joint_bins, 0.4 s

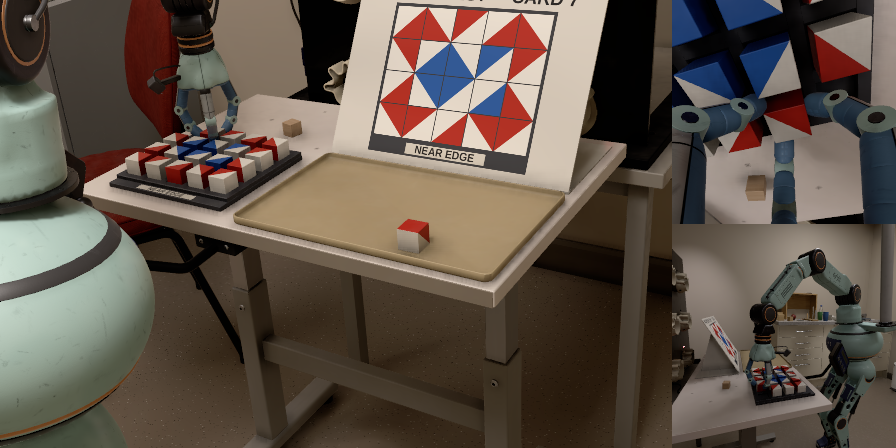R joints -24 60 69 -5 42 -17, 556 258 762, 3 1 -100, 72 69 3, 35, tips 0 -24 146, 23 13 146, -22 13 146. Torso joints 281. Base. Camera -538 -780 1312, 72 52 -45, 55 -83 -9

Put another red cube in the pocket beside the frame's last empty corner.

128 129 126 128 129 128 67 128 122 129 134 132 130 122 132 130 128 128 128 128
